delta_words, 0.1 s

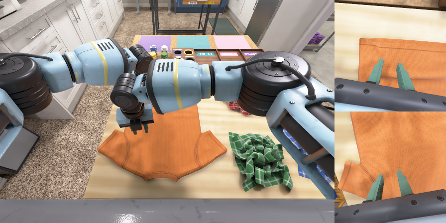R -102 455 256, 1 100 1, 98 -1 17, 32. L -88 457 467, 1 97 25, 99 3 -17, 32. Base. Head 0 53. Camera 1272, 0 80 61, 100 0 0

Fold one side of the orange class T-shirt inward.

R left 39 near 35 tipnear 1 cw 7 close 2 L right 9 down 1 near 1 ccw 7 tipright 1 close 2 B500500500
